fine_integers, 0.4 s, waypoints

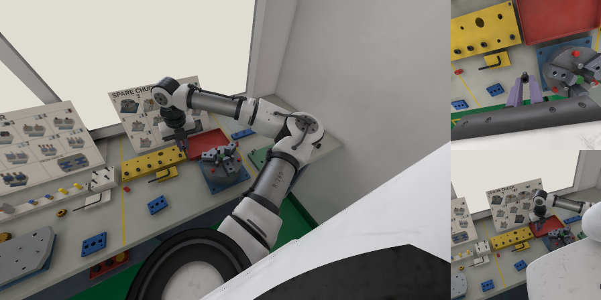R 665 -60 1019, 1 0 -100, 0 -100 0, 15. Base. Head -26 49. Camera 241 -34 1448, 60 -29 -75, -44 -90 0
66465,-6000,101892,-31382,34,-99,1452,0,0,0,-4504,8485

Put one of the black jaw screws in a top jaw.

55770,-18606,103152,-31399,31,-26,0,-5,9,1,-4501,8485
